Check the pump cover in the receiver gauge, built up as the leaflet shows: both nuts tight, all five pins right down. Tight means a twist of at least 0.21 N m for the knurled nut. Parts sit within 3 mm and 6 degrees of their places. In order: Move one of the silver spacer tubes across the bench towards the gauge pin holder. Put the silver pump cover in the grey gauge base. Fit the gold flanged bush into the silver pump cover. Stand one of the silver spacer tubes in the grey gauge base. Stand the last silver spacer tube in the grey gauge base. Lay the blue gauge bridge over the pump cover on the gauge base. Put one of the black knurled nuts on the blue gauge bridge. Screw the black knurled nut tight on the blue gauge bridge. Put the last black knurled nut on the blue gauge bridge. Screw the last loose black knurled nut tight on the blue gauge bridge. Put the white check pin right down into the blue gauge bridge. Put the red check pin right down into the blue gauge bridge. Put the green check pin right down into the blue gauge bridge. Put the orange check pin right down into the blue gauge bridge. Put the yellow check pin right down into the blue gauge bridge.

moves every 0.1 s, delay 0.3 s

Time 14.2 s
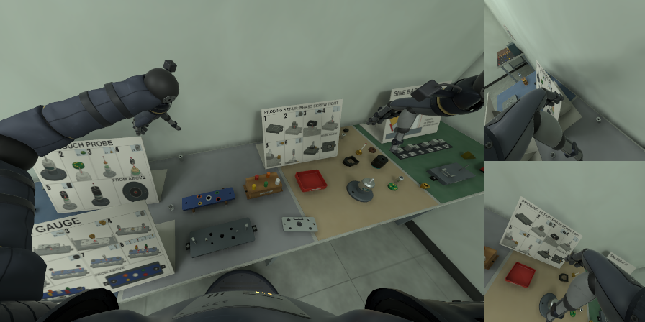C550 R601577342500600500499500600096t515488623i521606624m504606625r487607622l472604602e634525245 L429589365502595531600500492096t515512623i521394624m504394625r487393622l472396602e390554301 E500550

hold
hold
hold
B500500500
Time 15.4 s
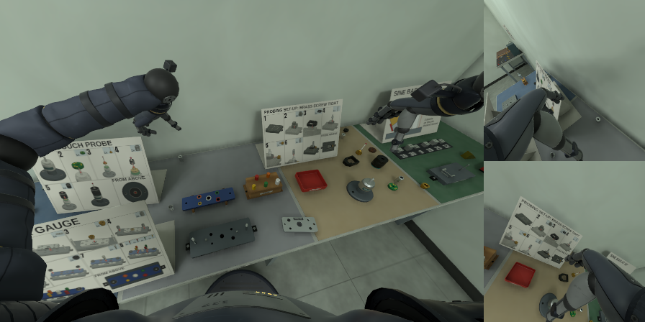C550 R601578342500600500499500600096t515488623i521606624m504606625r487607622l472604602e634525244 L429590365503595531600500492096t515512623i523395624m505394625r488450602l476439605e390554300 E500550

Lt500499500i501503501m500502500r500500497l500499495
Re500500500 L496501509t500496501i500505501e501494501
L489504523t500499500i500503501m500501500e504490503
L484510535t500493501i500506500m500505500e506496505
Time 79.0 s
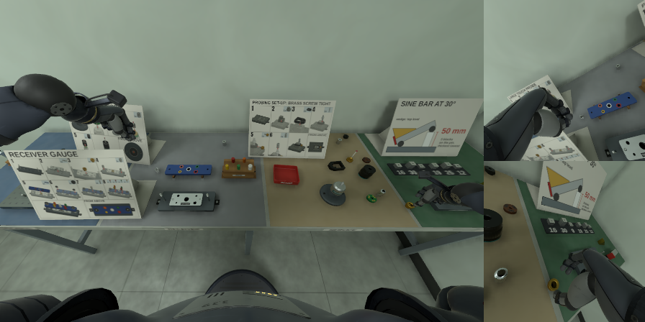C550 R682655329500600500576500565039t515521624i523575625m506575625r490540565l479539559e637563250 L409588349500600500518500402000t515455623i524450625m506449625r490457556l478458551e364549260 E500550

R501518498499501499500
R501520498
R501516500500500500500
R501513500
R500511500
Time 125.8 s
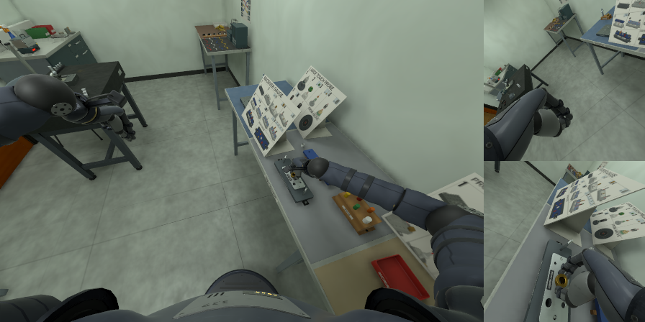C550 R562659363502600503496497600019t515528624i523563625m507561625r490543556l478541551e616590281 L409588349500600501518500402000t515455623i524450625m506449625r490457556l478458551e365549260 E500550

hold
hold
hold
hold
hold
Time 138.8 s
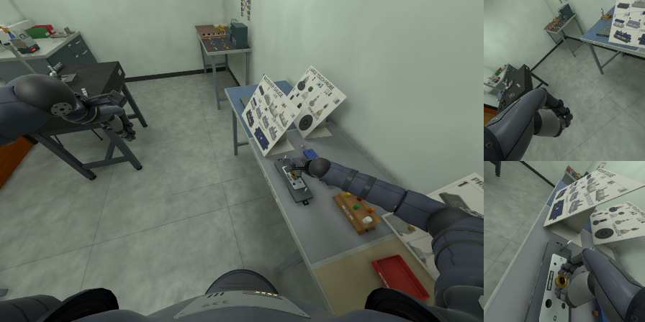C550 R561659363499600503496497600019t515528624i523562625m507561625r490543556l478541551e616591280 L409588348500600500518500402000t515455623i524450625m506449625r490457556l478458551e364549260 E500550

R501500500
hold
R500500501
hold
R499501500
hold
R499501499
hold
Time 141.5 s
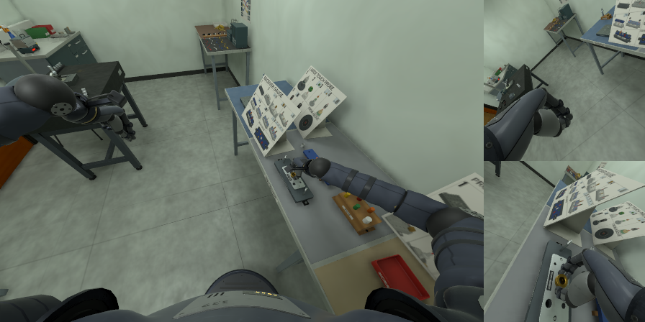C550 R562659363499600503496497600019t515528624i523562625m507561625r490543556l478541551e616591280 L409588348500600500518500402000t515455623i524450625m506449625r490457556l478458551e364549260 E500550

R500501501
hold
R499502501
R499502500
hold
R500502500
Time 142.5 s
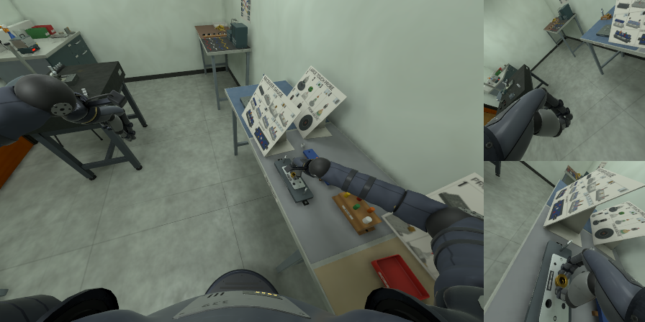C550 R561659364499600503496497600019t515528624i523562625m507561625r490543556l478541551e616591280 L409588349500600500518500402000t515455623i524450625m506449625r490457556l478458551e365549260 E500550

hold
R500500500
hold
hold
Ri499491497m499492497
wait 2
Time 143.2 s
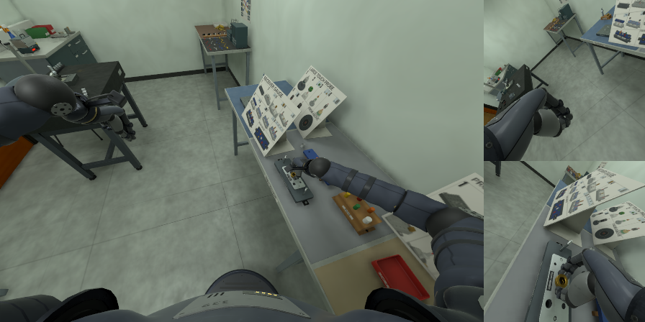C550 R561659363499600503496497600019t515528624i523562625m507561625r490543556l478541551e616591280 L409588348500600500518500402000t515455623i524450625m506449625r490457556l478458551e364549260 E500550

hold
R500501500
hold
R501500500
hold
R502501500
R501501500
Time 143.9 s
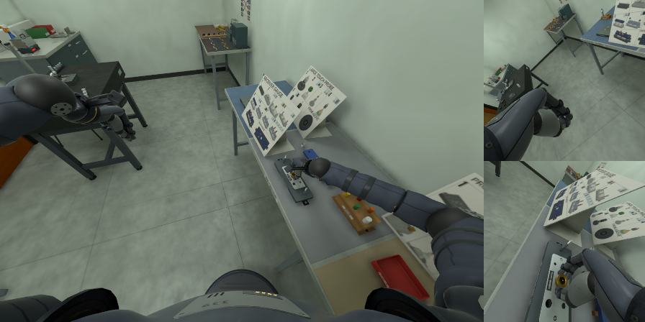C550 R561659363499600503496497600019t515528624i524562625m506561625r490543556l478541551e616591280 L409588349500600500518500402000t515455623i524450625m506449625r490457556l478458551e365549260 E500550

hold
R500501501
hold
R500501500
hold
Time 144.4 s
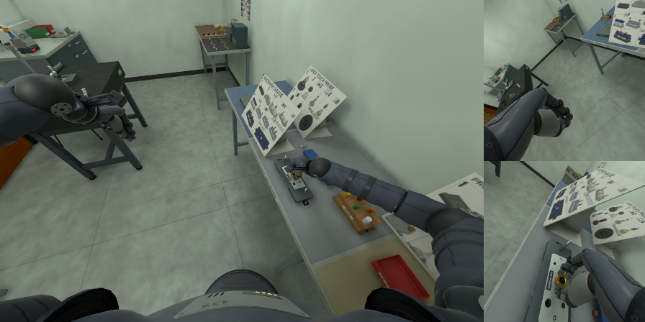C550 R562659364499600503496497600019t515528624i524562625m506561625r490543556l478541551e617591280 L409588349501600500518500402000t515455623i524450625m506449625r490457556l478458551e365549260 E500550

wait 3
R500502500
R500503500
R500504500
R500505500
R500500500
hold
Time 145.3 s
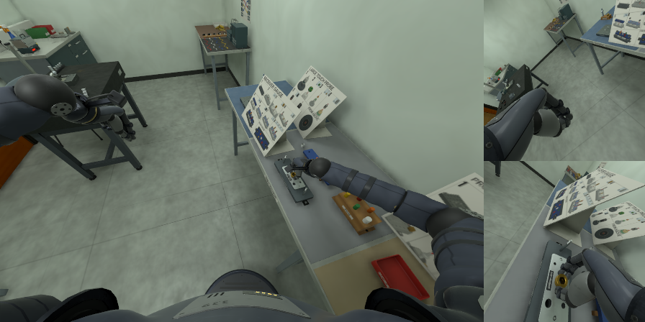C550 R562659364499600503496497600019t515528624i524562625m506561625r490543556l478541551e616591280 L409588349501600501518500402000t515455623i524450625m506449625r490457556l478458551e365549260 E500550

hold
hold
hold
hold
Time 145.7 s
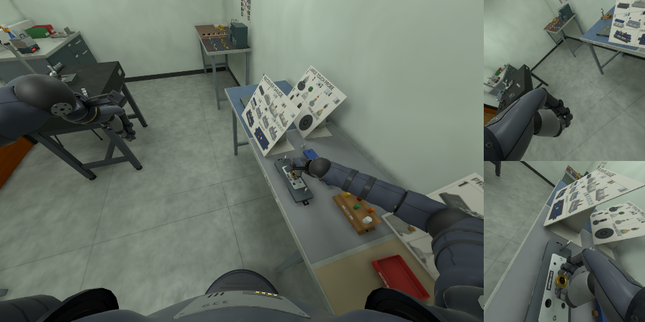C550 R562659363499600503496497600019t515528624i524562625m506561625r490543556l478541551e616591279 L409588348500600500518500402000t515455623i524450625m506449625r490457556l478458551e364549260 E500550

Rt501511497i499494498m500495498
Rt500503500i500499500m500499500
Rt500499500i500501500m500501500
Rt500498500i500502500m500502500
Rt500497500i500503500m500503500
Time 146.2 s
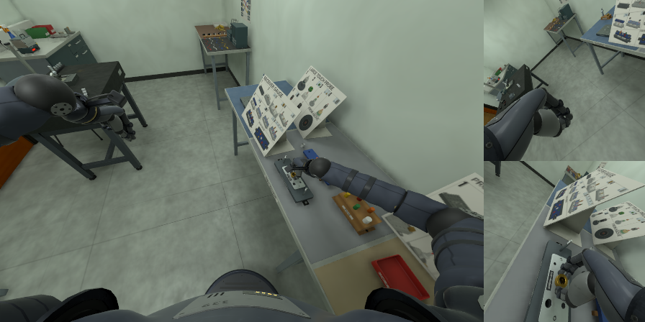C550 R562659363499600503496497600019t515528624i524562625m506561625r490543556l478541551e616591279 L409588348500600500518500402000t515455623i524450625m506449625r490457556l478458551e365549260 E500550

Rt500495500i500506500m500507500r500500501l500500501
Rt500491500i500508500m500510500r500498503l500500503
Rt500491500r500498506l500499503
Rt500492500r500499504l501498505
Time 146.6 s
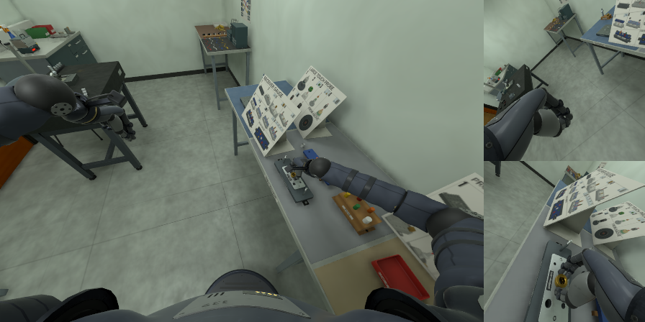C550 R562659363499600503496497600024t515526624i524565626m506563626r490543556l478541551e616591279 L409588348500600500518500402000t515455623i524450625m506449625r490457556l478458551e365549260 E500550

Ri499501500l500499503
Rr500500502l500500503
Rl500500502
R500499500t501499501r500500502
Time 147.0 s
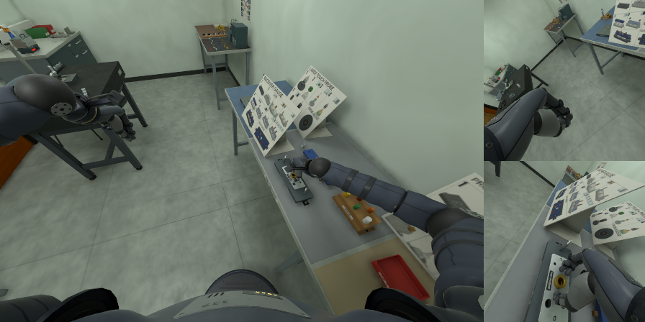C550 R562659363499600503496497600041t515517624i524573626m506573626r490541561l478540555e616591279 L409588348500600500518500402000t515455623i524450625m506449625r490457556l478458551e364549260 E500550

R501495500t501500501r500500502
R501490500t500502501r500500502l501500501
R500488500t500505500
R499489500t500505500r500499501
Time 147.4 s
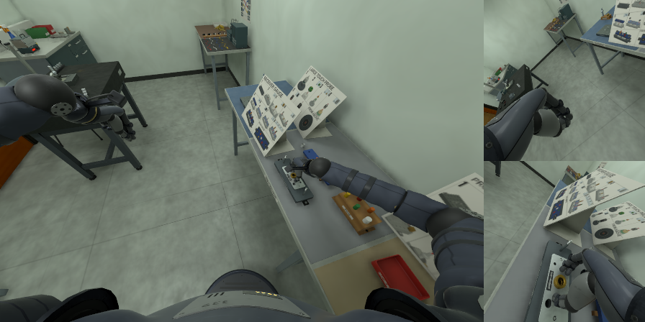C550 R562658363499600503496497600044t515515624i523573626m506573626r490541564l478540558e616591279 L409588348500600500518500402000t515455623i524450625m506449625r490457556l478458551e364549260 E500550

R500493501r500499501l500499501
hold
hold
hold
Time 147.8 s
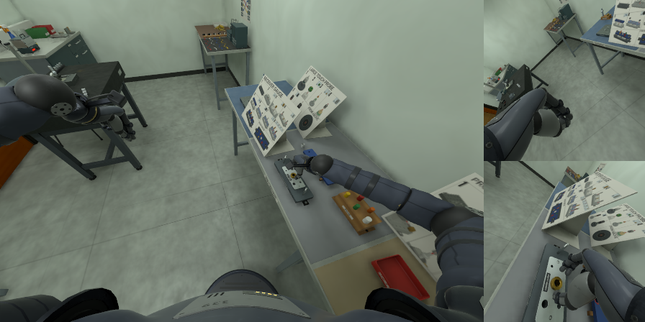C550 R561654363499600503496497600039t516520625i523573626m506573626r490540566l479539559e617589280 L409588348500600500518500402000t515455623i524450625m506449625r490457556l478458551e365549260 E500550

hold
R499483500
R500466500500501500500
R509456500500507500500
R520456498499512500500
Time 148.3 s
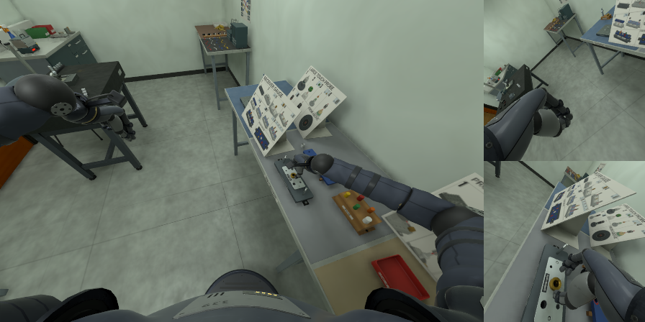C550 R562653363499600503496497600038t516520625i523573626m506573626r490540566l479539560e617589279 L409588348500600500518500402000t515455623i524450625m506449625r490457556l478458551e364549260 E500550

R534463498499514500500
R546474498499513500500e517480485
R552484498499511500500e518479481
R554490497500510500500
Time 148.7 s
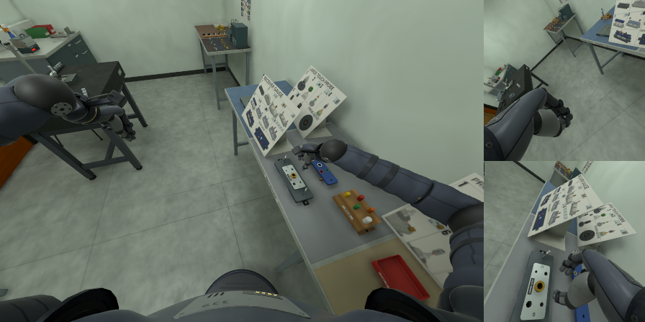C550 R570634363500600503511497599038t516520625i523573626m506573626r490540566l479539560e623582278 L409588348501600500518500402000t515455623i524450625m506449625r490457556l478458551e365549260 E500550

R553494496500508500500
R554495496499507500500
R554496496499507500500
R555498496500507500500
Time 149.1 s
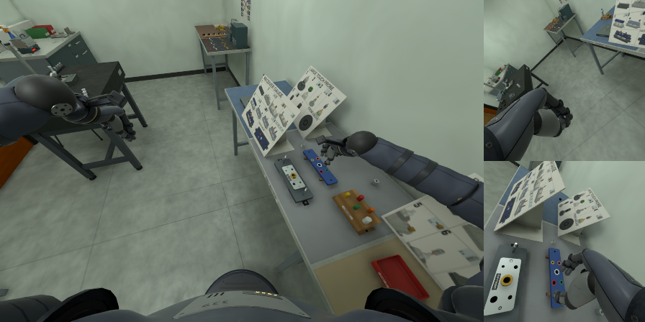C550 R589629362500600503525497597038t516520625i523573626m506573626r490540566l479539560e628576271 L409588348500600500518500402000t515455623i524450625m506449625r490457556l478458551e364549260 E500550

R556500496500507500500
R557502496500507500500
R556504496500507500500
R555507497500508500500t499500500i500501500
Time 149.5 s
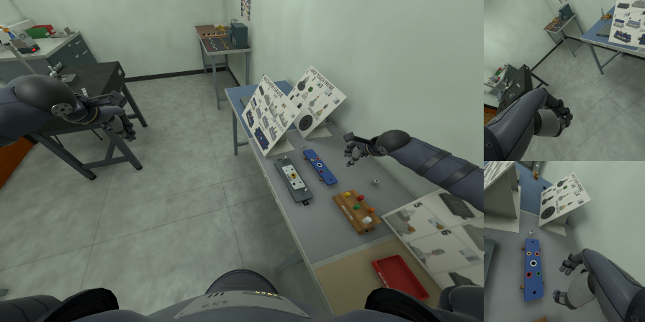C550 R613628361500600502534498594038t516520625i523573626m506573626r490540566l479539560e633570263 L409588348501600500518500402000t515455623i524450625m506449625r490457556l478458551e365549260 E500550

R554510498500509499500
R553514498499510499500
R550520497499512500500e497505506
R545527496500513500500e496508508
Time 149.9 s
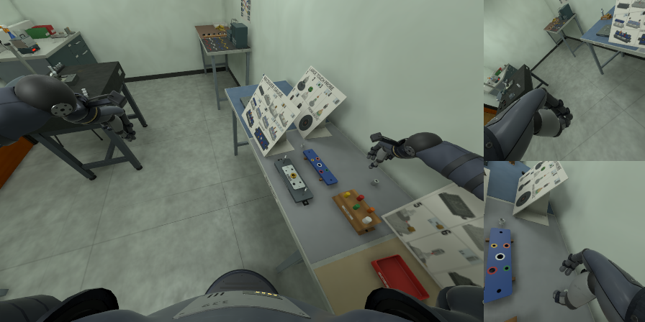C550 R637630360499600501545499589038t515520625i523573626m506573626r490540566l479539560e635567258 L409588348501600500518500402000t515455623i524450625m506449625r490457556l478458551e364549260 E500550

R533535496500514499500e494513512
R520541498500513499500
R509537500500508500500
R503528500500503500500
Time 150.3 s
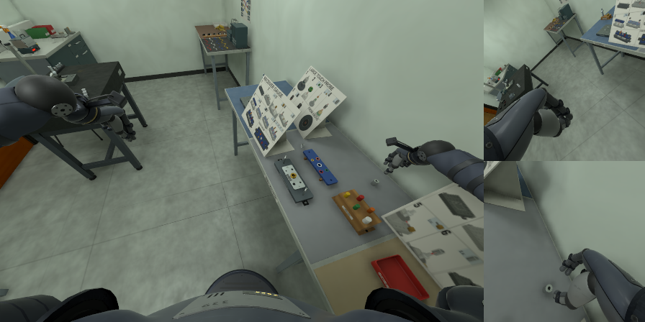C550 R658639358500600500560500580039t515520625i523574626m506573626r490540566l479539560e634569260 L409588348500600500518500402000t515455623i524450625m506449625r490457556l478458551e364549260 E500550

R500514500500501499500
R499504500
hold
hold
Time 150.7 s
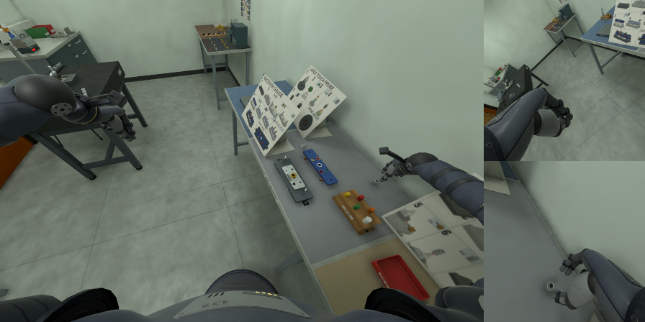C550 R661654358500600500567500574039t515520625i523574626m506573626r490540566l479539560e630577265 L409588348500600500518500402000t515455623i524450625m506449625r490457556l478458551e364549259 E500550

hold
R497508500
R495516499
R495519498
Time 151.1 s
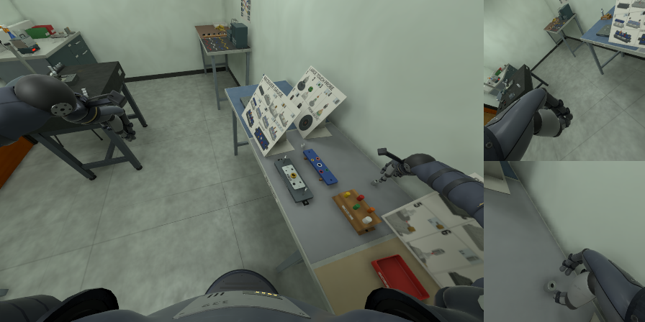C550 R661654358500600500568500574039t515520625i523574626m506573626r490540566l479539560e630577266 L409588348500600500518500402000t515455623i524450625m506449625r490457556l478458551e364549260 E500550

R497516499
R498513499
R499511499
R499506500
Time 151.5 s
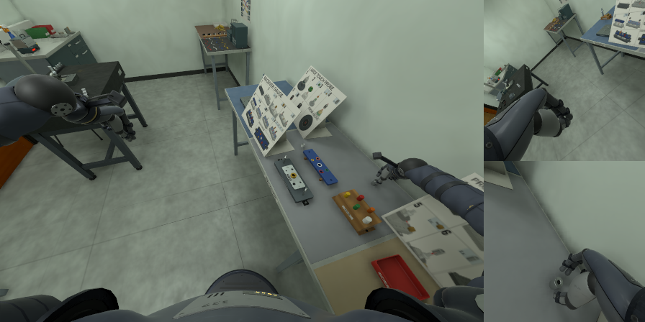C550 R660660358500600500568500574039t515520625i523574626m506573626r490540566l479539560e629579266 L409588348500600500518500402000t515455623i524450625m506449625r490457556l478458551e364549260 E500550

hold
hold
Rt500506500i500495500m500495500
Rt500507500m500494500
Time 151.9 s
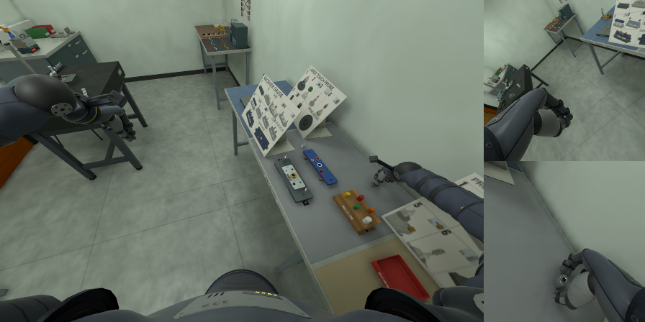C550 R659664357500600500568500574039t515520625i523574626m506573626r490540566l479539560e628582267 L409588348500600500518500402000t515455623i524450625m506449625r490457556l478458551e364549260 E500550

Ri500494500m500494500
Rt500506500i500494500m500494500
Rt500506500i500494500m500494500
Rt500506500i500494500m500494500
Rt500506500i500494500m500494500
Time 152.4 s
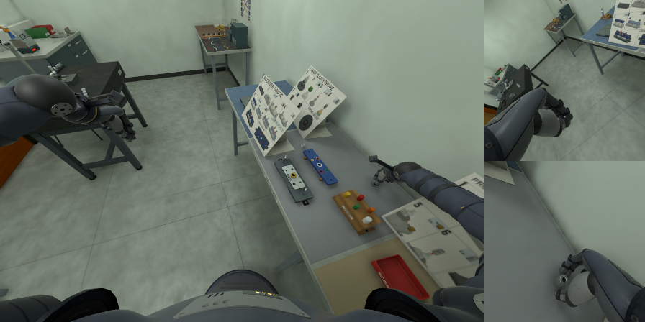C550 R659664357500600500568500574026t515527625i523568626m506567626r490540566l479539560e628582267 L409588348500600500518500402000t515455623i524450625m506449625r490457556l478458551e364549260 E500550

Rt500501499i500494500m500499499
Rt500505498i500498499m500497498
Rt501513496i499496498m500494497r500501498l500501498
Rt502519494i499494497m500492497r500500497l501500497
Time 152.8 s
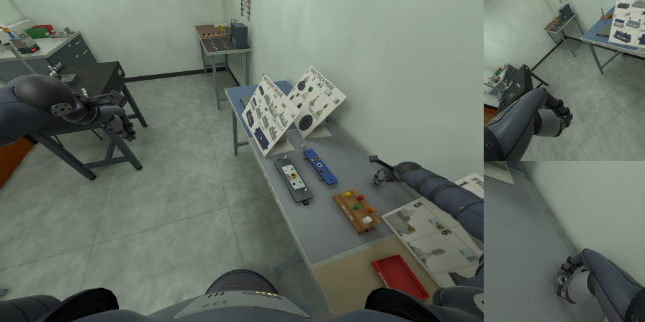C550 R659663358500600500568500574016t515531625i524562626m506562627r490540566l479539560e628582267 L409588348500600500518500402000t515455623i524450625m506449625r490457556l478458551e364549260 E500550

Rt501515496i499494498r500500497l501500497
Rr500500497l501501497
R500497500r500500497l501500497
R500483500r500500497l500500498
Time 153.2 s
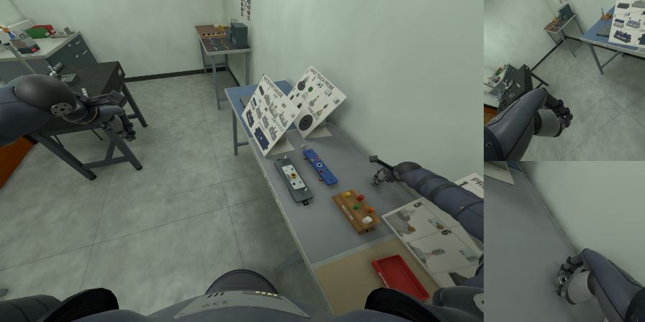C550 R659664357500600500568500574014t515532624i524561625m506562626r490540564l479539558e628582267 L409588348500600500518500402000t515455623i524450625m506449625r490457556l478458551e364549260 E500550

R500467500r500500497l500500498
R498454500500502500500i499493498r500501497l500500498
R493448500500503500500t501516495m500491497l500501498
R480450504500504500500t502518494i498492497m500491496r500501498l500501498
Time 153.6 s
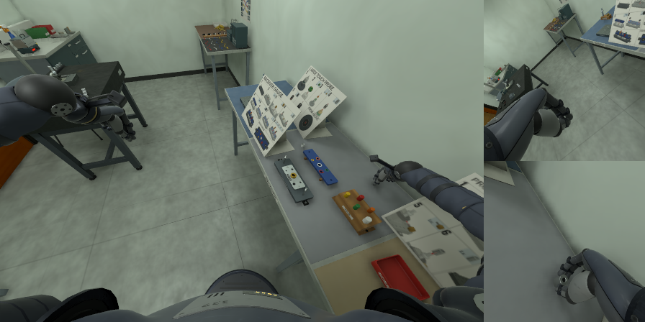C550 R659661357500600500568500574014t515533625i524561625m506562626r490540561l479539555e629580266 L409588348500600500518500402000t515455623i524450625m506449625r490457556l478458551e364549259 E500550

R467458509499505501500t502519494i498491497m499490496
R457469513499505501500r500501499l500501499e498494510
R452479515500504500500
R449485516500503500500
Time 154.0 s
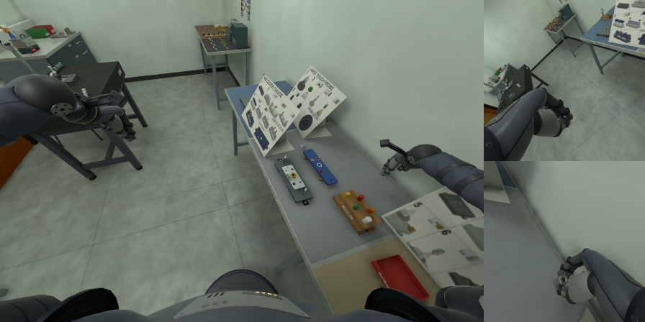C550 R655641358501600501570499571014t515533625i524561625m507562626r490541558l479540552e633572262 L409588349500600500518500402000t515455623i524450625m506449625r490457556l478458551e364549260 E500550

R448488516499503500500r499501499l500501499
R447492517500503500500
R445495516500502500500
R445497516500502501500e481509530
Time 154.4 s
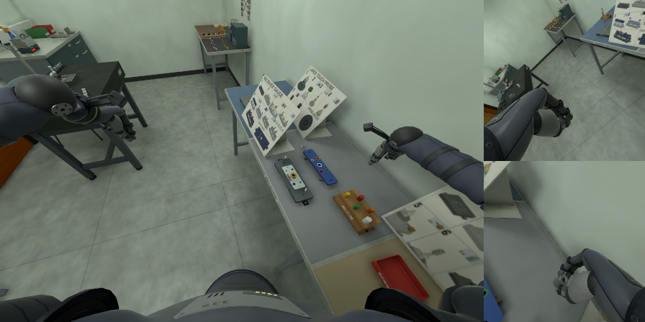C550 R636630364500600500575499566013t515533625i524561625m506561626r490542557l478541551e631572267 L409588348500600500518500402000t515455623i524450625m506449625r490457556l478458551e364549260 E500550

R445497517500502501500e478508532
R446498516499502500500e474510532
R445499515499502500500e471510531
R446501515500502500500e469508531
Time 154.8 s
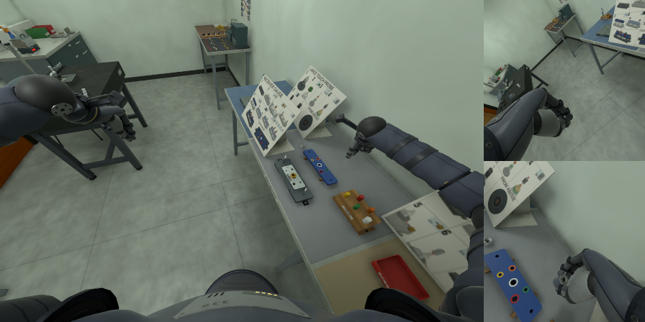C550 R613628371500600500577500563013t515533625i524561625m506561626r490542556l478542551e624576279 L409588348500600500518500402000t515455623i524450625m506449625r490457556l478458551e364549260 E500550

R447502515500502500500
R448503515500502500500
R448503514500503500500
R448505514500503500500
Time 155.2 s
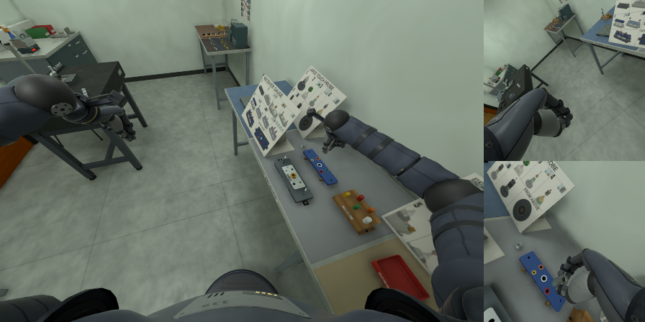C550 R586627378500600500580500561013t515533625i524561625m506561626r490542556l478542551e608581295 L409588348500600500518500402000t515455623i524450625m506449625r490457556l478458551e364549260 E500550

R449509514500504500500e456504524
R460518511500504500500e461506517
R474525508501504500500e470508510
R488526503
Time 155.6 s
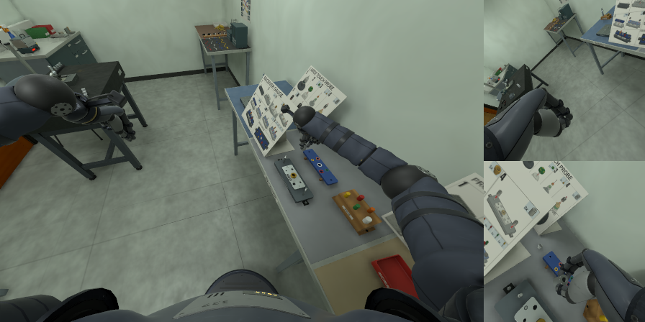C550 R567629383500600500582500558013t515533625i524561625m506561626r490542556l478542551e595583304 L409588348500600500518500402000t515455623i524450625m506449625r490457556l478458551e364549260 E500550

R498520500
R501511499500500500500
hold
hold
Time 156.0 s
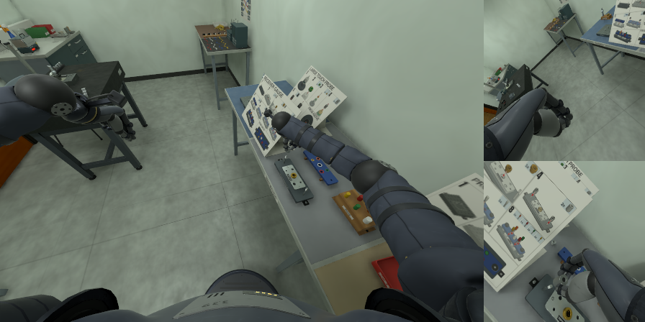C550 R554638387500600500585500553013t515533625i524561625m506561626r490542556l478542550e582586308 L409588348501600500518500402000t515455623i524450625m506449625r490457556l478458551e365549259 E500550

R500499500t501518494m500491496r500501500
hold
hold
hold
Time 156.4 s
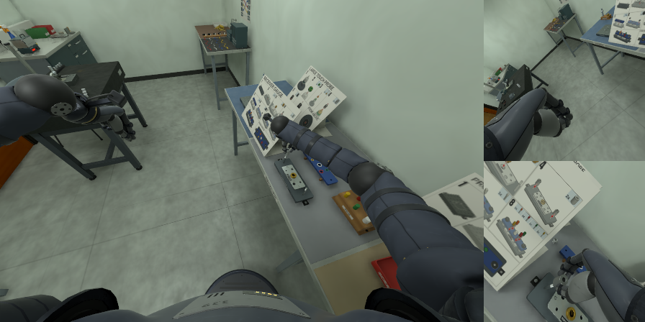C550 R554641387500600500585500553013t515533625i524561625m506561626r490542556l478542550e581588308 L409588348500600500518500402000t515455623i524450625m506449625r490457556l478458551e364549260 E500550

hold
R500501499
R499503498
R499504498
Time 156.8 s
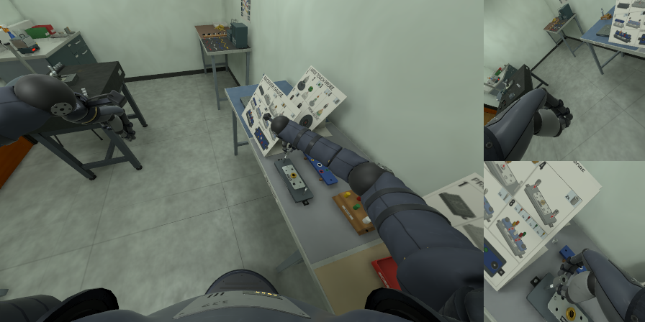C550 R554641387500600500585500553013t515533625i524561625m506561626r490543556l478542550e581588308 L409588348500600500518500402000t515455623i524450625m506449625r490457556l478458551e364549260 E500550

R499504499
R499504500
hold
R500502500
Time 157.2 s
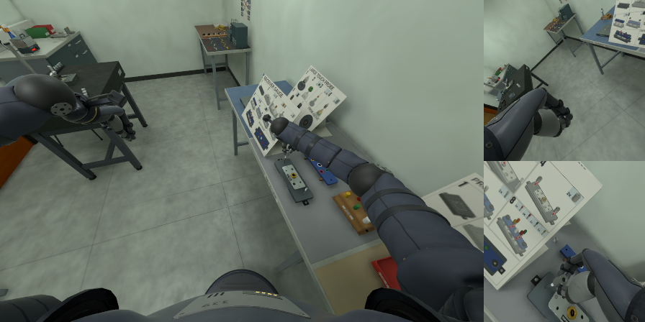C550 R554642386500600500585500553013t515533625i524561625m506561626r490543556l478542550e581588308 L409588348500600500518500402000t515455623i524450625m506449625r490457556l478458551e365549260 E500550

R500502499
R500503499
R500503499
R500503499
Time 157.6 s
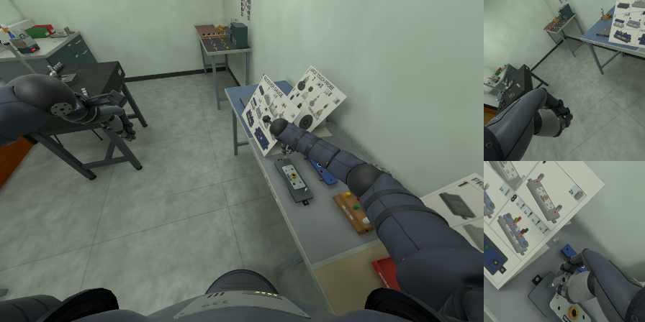C550 R554644386500600500585500553013t515533625i524561625m506561626r490543556l478542550e581589308 L409588348500600500518500402000t515455623i524450625m506449625r490457556l478458551e365549260 E500550

R500503499
R500502500
R500501500
hold
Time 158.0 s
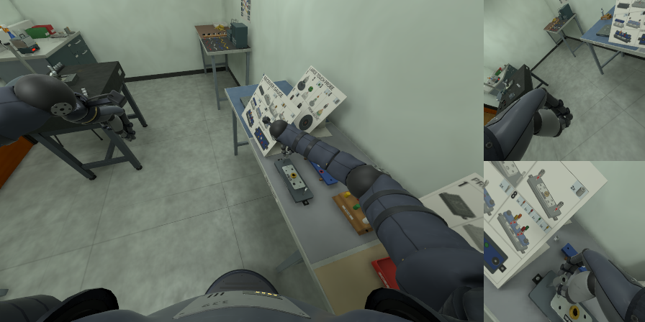C550 R554645386500600500585500553013t515533625i524561625m506561626r490543556l478542550e581589308 L409588348500600500518500402000t515455623i524450625m506449625r490457556l478458551e364549260 E500550

hold
R501509500
R501518500t500518494
R500523500
R499523501
